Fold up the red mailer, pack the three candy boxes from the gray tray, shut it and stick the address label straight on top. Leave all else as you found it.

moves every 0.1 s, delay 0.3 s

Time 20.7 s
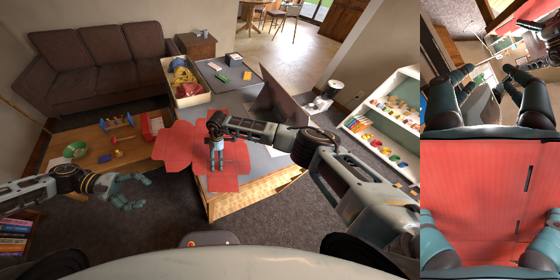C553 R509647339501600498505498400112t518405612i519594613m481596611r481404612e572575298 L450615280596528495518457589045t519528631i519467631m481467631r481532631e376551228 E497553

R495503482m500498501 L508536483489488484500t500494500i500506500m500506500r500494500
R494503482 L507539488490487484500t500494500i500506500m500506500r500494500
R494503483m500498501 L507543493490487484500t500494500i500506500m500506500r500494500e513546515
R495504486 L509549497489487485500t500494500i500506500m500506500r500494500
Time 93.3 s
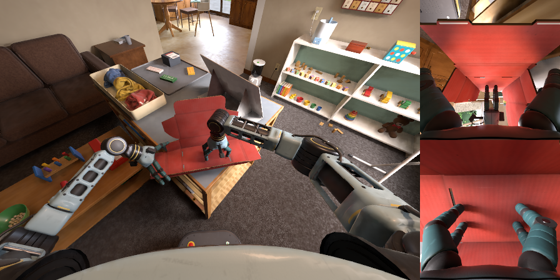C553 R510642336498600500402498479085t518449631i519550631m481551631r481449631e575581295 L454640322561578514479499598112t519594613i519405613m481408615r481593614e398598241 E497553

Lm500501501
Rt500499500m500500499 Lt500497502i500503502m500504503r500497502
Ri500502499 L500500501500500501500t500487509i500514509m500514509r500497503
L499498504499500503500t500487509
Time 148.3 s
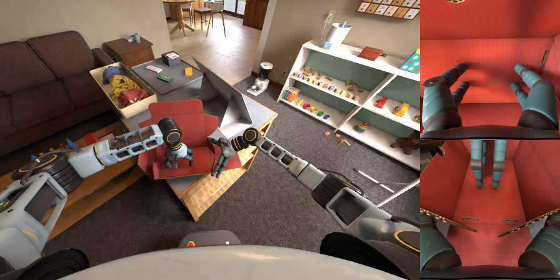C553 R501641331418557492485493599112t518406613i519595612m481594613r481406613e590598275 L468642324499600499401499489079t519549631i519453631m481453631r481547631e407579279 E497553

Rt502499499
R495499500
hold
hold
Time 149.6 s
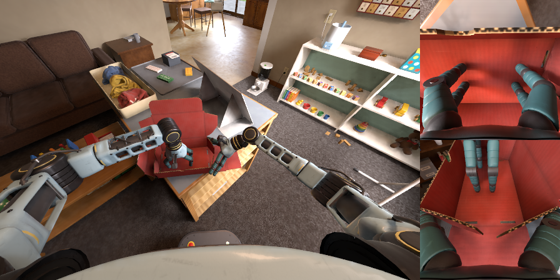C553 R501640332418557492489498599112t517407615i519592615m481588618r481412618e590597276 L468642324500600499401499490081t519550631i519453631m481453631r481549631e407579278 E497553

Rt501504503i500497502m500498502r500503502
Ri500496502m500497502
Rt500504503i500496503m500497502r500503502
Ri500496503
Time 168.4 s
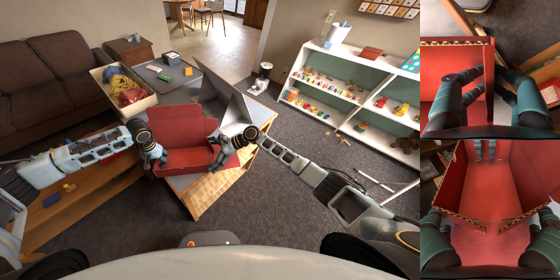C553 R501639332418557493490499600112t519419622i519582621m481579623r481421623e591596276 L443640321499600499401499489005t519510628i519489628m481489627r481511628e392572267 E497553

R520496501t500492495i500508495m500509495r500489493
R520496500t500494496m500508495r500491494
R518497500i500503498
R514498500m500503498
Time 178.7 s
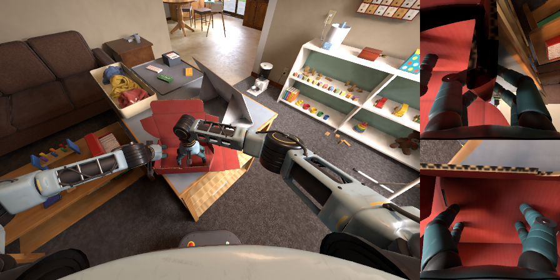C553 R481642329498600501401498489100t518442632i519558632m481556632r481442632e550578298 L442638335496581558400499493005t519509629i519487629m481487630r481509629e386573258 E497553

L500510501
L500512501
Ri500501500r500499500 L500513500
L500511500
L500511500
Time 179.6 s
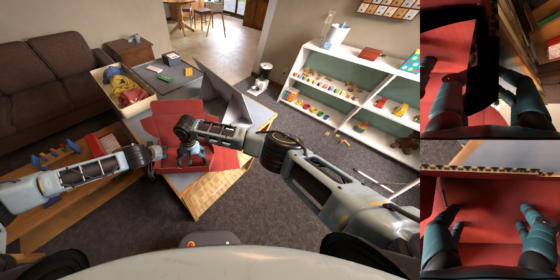C553 R481642330498600501401498489101t518441632i519559632m481557632r481442632e550578298 L442639336496581559400499493005t518509629i519488629m481488629r481509629e387574258 E497553

L500505500t500498499i500504499m500503499r500497499
L501503500t500499500i500502500m500502500r500498500
L501501500t501500500i500501500m500501500r500499500
Lm500501500r500500501
Li500501500m500501500
L501501501t499500500i500501500m499500500
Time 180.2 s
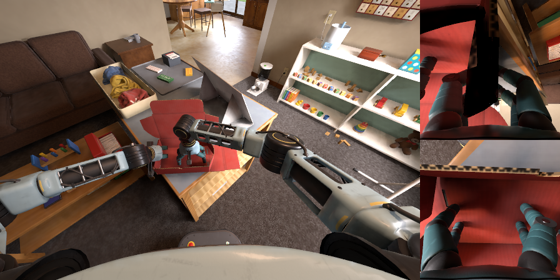C553 R481642329498600500401498489101t518441631i519559632m481557632r481442632e550578298 L442639335496581558400499493006t518509630i519487630m481487630r481509629e387574257 E497553

R502510499 Li500499500
Lr500500499
hold
Li500501500m500499500
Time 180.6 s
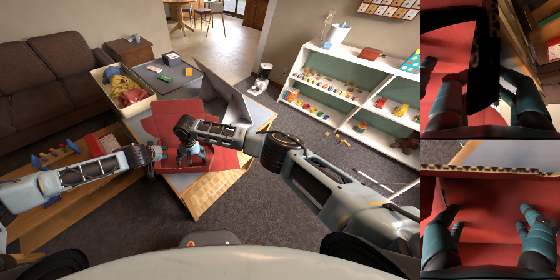C553 R481642329498600501401498489102t518441631i519559632m481557632r481441632e550578298 L442639335495581558400499493007t519510630i519486630m481487630r481510631e387574258 E497553

Lt501500500
hold
hold
L501502501
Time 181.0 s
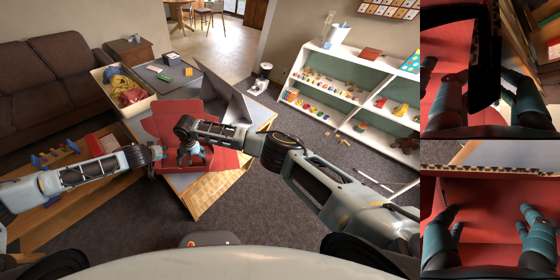C553 R481642329498600501401498489102t518441631i519559632m481557632r481441632e550578297 L442639335496581558400499493009t518510630i519485630m481486630r481511630e387574258 E497553

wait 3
Li500503499m500501500r500499500
Lm500502500
L500503501
L500504501
L500506501
L500506501
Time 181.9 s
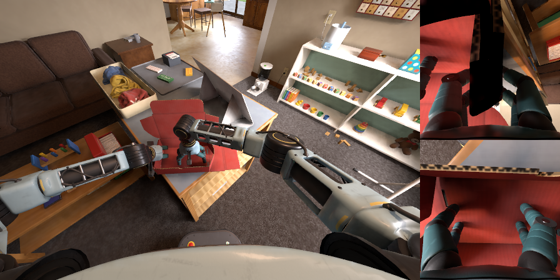C553 R481642329498600501401498489102t518441631i519559632m481557632r481441632e550578297 L442639335496581558400499493009t519511630i519485630m481486630r481511630e387574258 E497553

L500506501
L500506500
Lt499499500i500501500
hold
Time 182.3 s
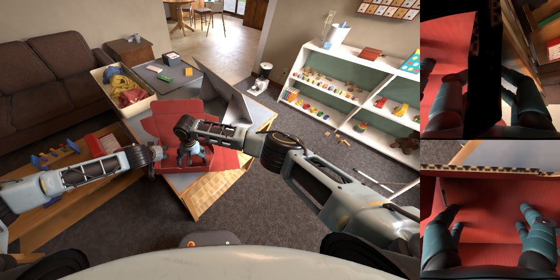C553 R481642329498600501401498489102t518441631i519559632m481557632r481441632e550578297 L442640336496581558400499493008t519511630i519486630m481486630r481511630e387574258 E497553

hold
L500504501501500501500
L500502501503500501500
L500499501506500501500
L500496502509500501500
L501494501510500501500r500498499
L501491502511500501500
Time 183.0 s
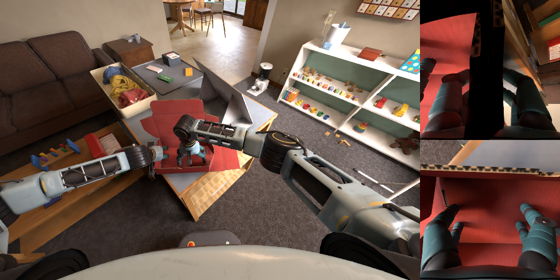C553 R481642330498600501401498489102t518441631i519559632m481557632r481441632e550578298 L442640336496580559400499493008t518511630i519487630m481487630r481511630e387575258 E497553

L501492502510500501500
L501494501508500500500
L500499500508500500500i500502499
L500503500508500500500
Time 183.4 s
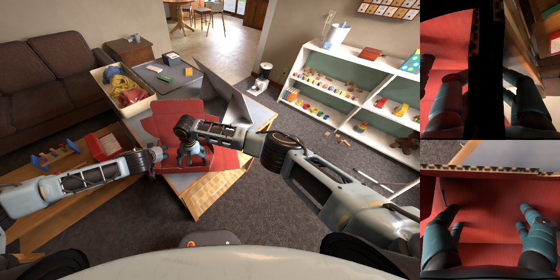C553 R481642329498600500401498489102t518441631i519559632m481557632r481441632e550578297 L442638337495574567400499493009t518511630i519486630m481486631r481511630e387575256 E497553

L500506500r500499500
L500508500
L501509500
L501510500t501499499
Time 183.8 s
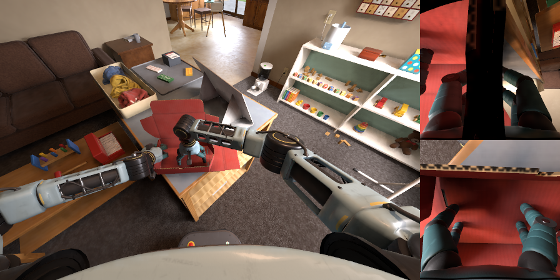C553 R481642329498600500401498489102t518441631i519559632m481557632r481441632e550578297 L442637337495567574400500493009t518511630i519485630m481486631r481511630e386576254 E497553

Lt501500500r500498500
L502507500501499501500m500501499
Lt500499500i500502500m500502499
Lr500498499
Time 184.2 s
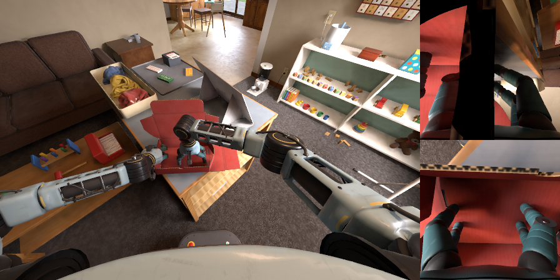C553 R481642330498600501401498489102t518441631i519559632m481557632r481441632e550578298 L442638337496566575400500494008t518510630i519486630m481486631r481510630e386576254 E497553

L501506500
hold
Li500501500m500501500r500499500
Lt500501500i500500499m500501500r500500501
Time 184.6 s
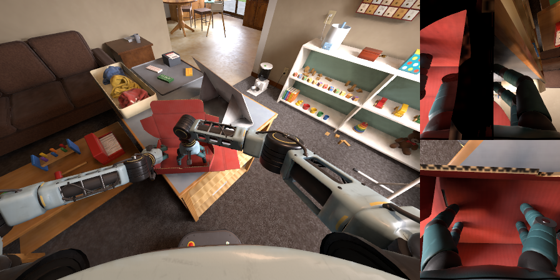C553 R481642330498600501401498489102t518441631i519559632m481558632r481441632e550578298 L442638337496567574400500495007t519510630i519486630m481487630r481510630e386576254 E497553

Lt500502500i500498500m500498500r500502500
L501505500
L501504501m500499500
hold
L501503501i500501500
L501503501
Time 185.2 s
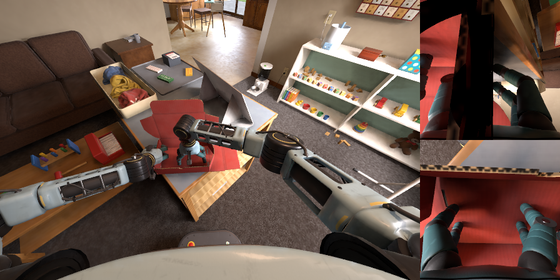C553 R481642330498600500401498489102t518440631i519559632m481558632r481441631e550578298 L442638337496567574400500495011t519512630i519484631m481485630r481511630e386576254 E497553

L502502500i500502499
L502501500i500503499
L501501500
L501501500i500503499
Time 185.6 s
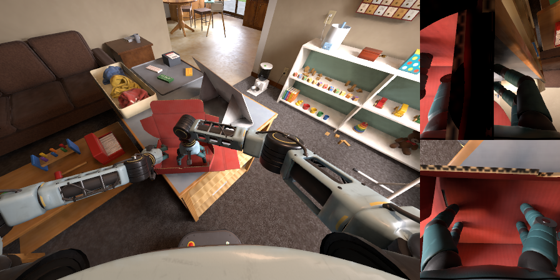C553 R481642329498600500401498489102t518440631i519559632m481558632r481441631e550578298 L442638337496566575400500495013t519512630i519483631m481484630r481512630e386576254 E497553

L501501500
Li500504499
hold
hold
Lm500501500
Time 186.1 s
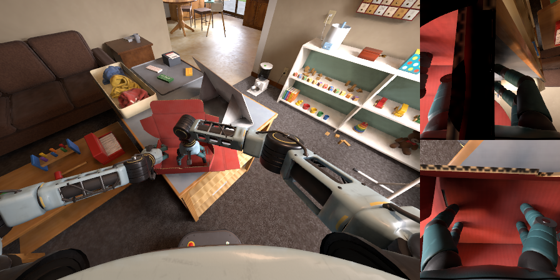C553 R481642329498600500401498488102t518440631i519559632m481558632r481441631e550578297 L442638337496566575400500494012t519512630i519483631m481485630r481512630e386576253 E497553

Lm500503500
L501503500i500504499
L501505500
L501506500m500502499
L501507500m500502499
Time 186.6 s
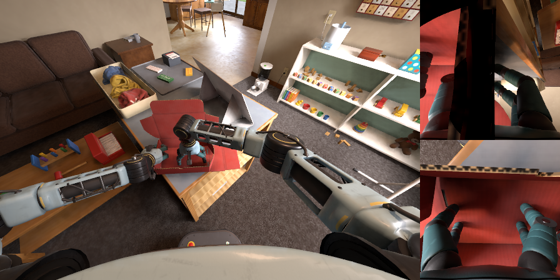C553 R481642329498600500401498488102t518440631i519559632m481558632r481441631e550578297 L442638337496566575400500494011t519512630i519484630m481485631r481512630e386576253 E497553

L501508500i500502499
L501508500
Li500501499m500502499
Li500500499
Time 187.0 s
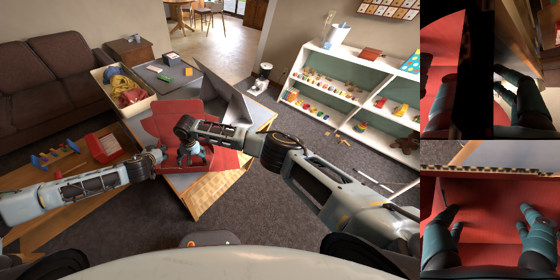C553 R481642329498600500401498488102t518440631i519559632m481558632r481441631e550578298 L442638337496566575400500495009t519512630i519486630m481487630r481512630e386576253 E497553

hold
hold
L501507501
Lt500497501i500496502m500498501r500497501
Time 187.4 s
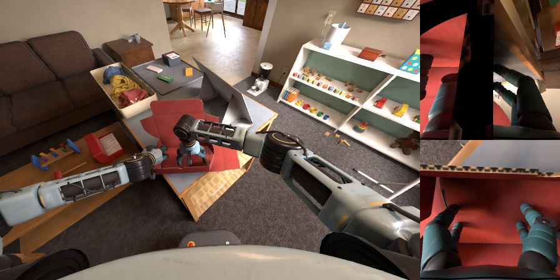C553 R481642330498600500401498488102t518440631i519559632m481558632r481441631e550578298 L442639337496567574400500495009t519512630i519486630m481487630r481512630e386576254 E497553

hold
Lt500496501m500498501r500497501
Lt500499499i500503499m500503499r500497498
Lt500494497i500512496m500511496r500491495
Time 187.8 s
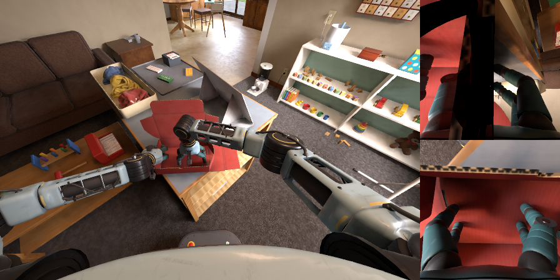C553 R481642330498600500401498488102t518440631i519559632m481558632r481441631e550578298 L442639337496567574400500495010t519511630i519485630m481487630r481511630e386576254 E497553

Lt500490494i500519492m500519492r500484491
Lt500489494i500517493m500518492r500483491
Li500514494
Li500513494
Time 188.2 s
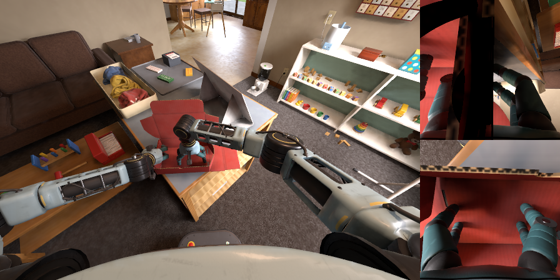C553 R481642330498600500401498488102t518440631i519559632m481558632r481441631e550578298 L442639337496567574400500494008t519509631i519485630m481486630r481509630e386576254 E497553

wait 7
Lt500493497i500510496m500513494r500487494
Lt500494497i500507497m500511495r500490495
L502506501506499501500t500495498i500506498m500509496r500491496
L502506501508499501500t500496499i500505499m500508497r500492497
L502506501509499501500i500505498m500507497r500493497
L502507501510498501500e502507499
L501508502512498501500t500496498i500504498m500506498r500493497
L501508502513498502500
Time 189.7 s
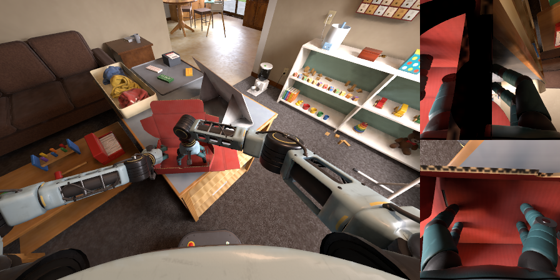C553 R481642330498600500401498488102t518440631i519559632m481558632r481441631e550578298 L442639337496567574400500495005t519509630i519487630m481488630r481509630e386576254 E497553

Li500503499m500505498r500494498
Lt499497499
hold
hold
